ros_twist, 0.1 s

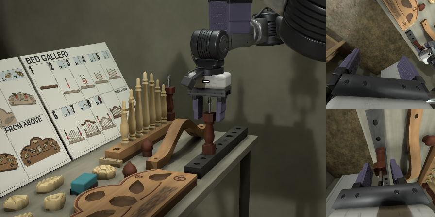R 387 -379 127, 0 0 -100, 82 -58 0, 46. L 442 -77 364, 0 0 -100, 0 -100 0, 94. Base. Camera 729 793 419, -18 -96 -22, -98 19 -1

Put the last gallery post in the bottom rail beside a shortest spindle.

right_twist: {linear: {x: 0.000, y: 0.000, z: 0.000}, angular: {x: 0.00, y: 0.00, z: -0.04}}
right_gripper: {position: 0.006}
left_twist: {linear: {x: 0.000, y: 0.000, z: 0.000}, angular: {x: 0.00, y: 0.00, z: 0.00}}
left_gripper: {position: 0.094}
cmd_vel: {linear: {x: 0.000, y: 0.000}, angular: {z: 0.00}}
